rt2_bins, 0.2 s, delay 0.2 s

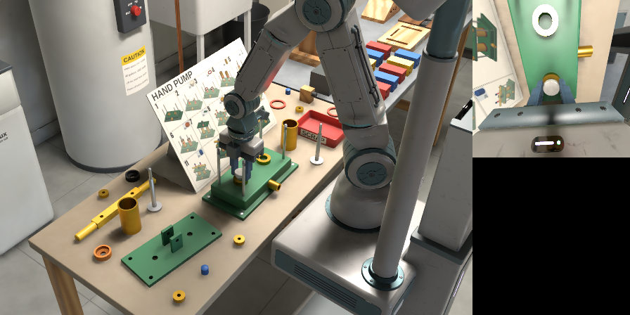R 375 71 74, 0 0 -100, -100 -4 0, 31. Base. Camera -292 920 965, 49 -62 -61, -78 -63 0

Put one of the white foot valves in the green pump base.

0 128 128 126 128 128 128 189 128 128 128
